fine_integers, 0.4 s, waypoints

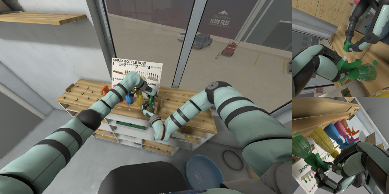R 476 -76 157, 94 -33 0, 33 94 -9, 6, tips 12 29 104, 20 45 105, 5 51 105. L 537 -96 146, 31 -12 -94, 36 93 0, 11, tips 14 -27 104, 18 -50 105, 4 -52 104. Base. Head -6 45. Camera 95 -9 633, 68 -7 -73, -10 -99 0
47578,-7613,15676,1944,15637,-3339,641,1243,2898,10406,1971,4487,10467,493,5110,10528,53651,-9565,14631,5121,27542,-938,1127,1364,-2713,10353,1822,-5015,10472,433,-5186,10448,0,0,0,-1039,7833

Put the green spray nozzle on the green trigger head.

47850,-7597,15643,1945,15648,-3337,0,1265,4086,10015,1932,4132,10313,478,4332,10197,53652,-9572,14627,5121,27539,-929,0,1876,-6104,8457,1687,-2641,9260,366,-4052,9926,-1,-1,1,-1065,7835
